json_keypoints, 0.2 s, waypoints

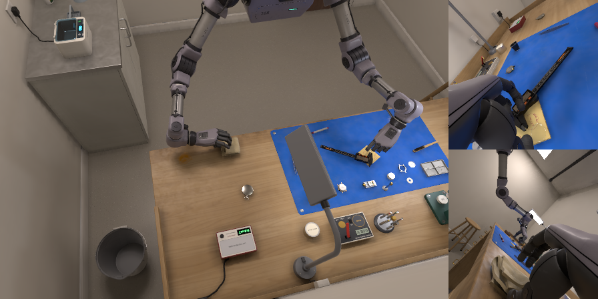R 451 -317 39, 20 65 -73, 3 75 67, 44, tips 15 17 124, 23 76 125, 5 76 125, -13 76 122, -34 77 110. L 615 330 40, 1 -2 -100, -58 82 -2, 23, tips 15 -20 108, 23 -72 109, 5 -44 74, -11 -40 66, -27 -38 59. Base. Camera 1087 -490 1178, -46 13 -88, 23 97 2
{"right": {"points": [427.6, -395.3, 126.9, 450.3, -341.3, 17.4, 452.2, -293.6, 60.1], "thumb": [15.0, 17.0, 124.0], "index": [23.1, 75.9, 125.2], "middle": [5.0, 76.3, 125.1], "ring": [-13.4, 76.4, 121.8], "little": [-34.3, 76.9, 109.8]}, "left": {"points": [614.1, 332.2, 160.0, 603.1, 347.8, 39.6, 627.7, 312.9, 40.4], "thumb": [15.3, -20.1, 108.4], "index": [23.2, -72.1, 109.4], "middle": [5.0, -43.6, 73.8], "ring": [-11.3, -39.9, 66.1], "little": [-27.1, -37.9, 58.9]}, "base": [0.0, 0.0, 0.000]}

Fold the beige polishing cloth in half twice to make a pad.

{"right": {"points": [423.8, -393.4, 128.8, 446.6, -339.1, 19.4, 448.5, -291.5, 62.1], "thumb": [15.1, 17.7, 124.0], "index": [23.3, 75.5, 125.1], "middle": [5.0, 75.8, 125.1], "ring": [-13.6, 75.9, 121.8], "little": [-34.4, 76.3, 109.8]}, "left": {"points": [614.1, 332.3, 160.0, 603.2, 347.9, 39.6, 627.6, 313.2, 40.4], "thumb": [15.3, -19.9, 108.4], "index": [23.4, -72.1, 109.3], "middle": [5.0, -43.1, 73.4], "ring": [-11.5, -40.2, 65.6], "little": [-27.5, -38.0, 58.4]}, "base": [0.0, 0.1, 0.000]}
